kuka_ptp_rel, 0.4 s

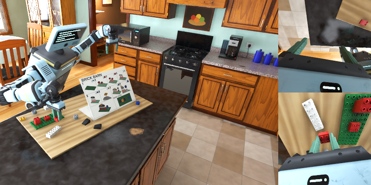R joints -32 89 74 105 93 -104 -58, 386 -543 84, 1 -1 -100, -95 31 -1, 31. L joints 162 47 -104 87 -59 110 14, 471 302 293, 0 0 -100, -47 -88 0, 110. Torso joints 405. Base. Camera 1025 -1449 831, -13 87 -47, 98 18 7

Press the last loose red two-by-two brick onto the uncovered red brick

R: PTP_REL {A1 -1.76, A2 -13.20, A3 7.01, A4 17.85, A5 1.45, A6 -5.23, A7 15.42}
R: GRIP(0.0)
L: PTP_REL {A1 0.08, A2 -0.11, A3 0.04, A4 -0.21, A5 0.01, A6 0.11, A7 -0.07}
SET_torso({t1 -0.9})
